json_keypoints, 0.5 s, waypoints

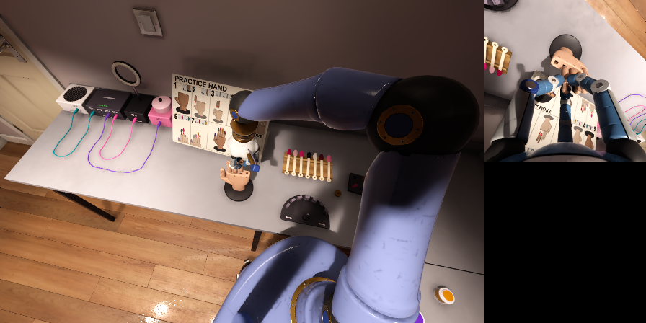R 298 387 212, -2 3 -100, -41 91 4, 8, tips 0 -11 146, 10 6 146, -12 7 146. Base. Head 33 59. Camera -3 188 825, 43 28 -86, 54 -84 0
{"arm": {"points": [301.2, 383.5, 331.7, 304.2, 374.6, 211.3, 292.8, 400.0, 212.3], "thumb": [0.0, -10.6, 146.0], "index": [9.8, 6.0, 146.0], "middle": [-11.7, 7.0, 146.5]}, "base": [0.0, 0.0, 0.000], "head": [0.576, 1.032]}

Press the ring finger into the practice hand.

{"arm": {"points": [303.4, 383.1, 327.0, 304.2, 378.7, 206.6, 295.9, 396.8, 207.6], "thumb": [-1.0, 3.3, 138.7], "index": [-10.4, -2.0, 133.9], "middle": [12.3, -6.0, 129.5]}, "base": [0.0, -0.1, 0.000]}
